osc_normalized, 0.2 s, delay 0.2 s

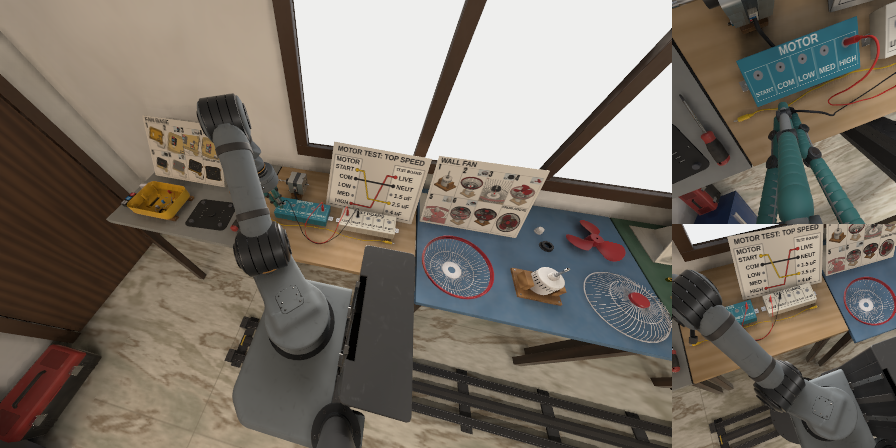R 334 -467 124, -12 -13 -98, -90 -40 16, 14. Base. Head -77 54. Camera -44 98 857, 13 -57 -81, -98 -22 0

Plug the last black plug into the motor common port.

[-0.018, -0.073, 0.001, -0.036, 0.123, 0.057, 1.00, 0.000, 0.000, 0.000, 0.000, 0.000]
